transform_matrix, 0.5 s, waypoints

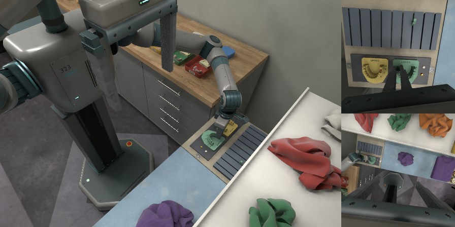R 520 -55 650, 0 0 -100, 0 -100 0, 128. L 563 347 47, 0 0 -100, 13 -99 0, 13. Base. Camera 750 -243 914, -41 48 -77, 76 65 0
right matrix: 1.000 0.000 -0.002 0.520 0.000 -1.000 -0.002 -0.055 -0.002 0.002 -1.000 0.650; gripper: 0.128
left matrix: 0.992 0.125 -0.001 0.563 0.125 -0.992 -0.001 0.347 -0.001 0.001 -1.000 0.047; gripper: 0.013
base: 0.000 0.000 0.000

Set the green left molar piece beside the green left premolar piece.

right matrix: 1.000 -0.001 -0.001 0.520 -0.001 -1.000 0.000 -0.055 -0.001 0.000 -1.000 0.650
left matrix: 0.992 0.125 0.000 0.563 0.125 -0.992 -0.002 0.346 0.000 0.002 -1.000 0.036; gripper: 0.009
